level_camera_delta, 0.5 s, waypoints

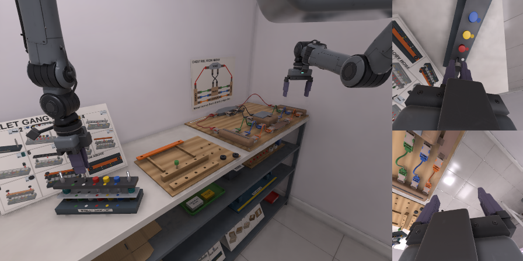R 501 232 962, 0 100 0, 100 0 -8, 94. L -366 339 502, 0 100 1, 12 1 -99, 16. Base. Camera 490, -1 40 92, 100 2 0

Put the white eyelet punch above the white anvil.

R500500500 L500507500500500500484 B500500500
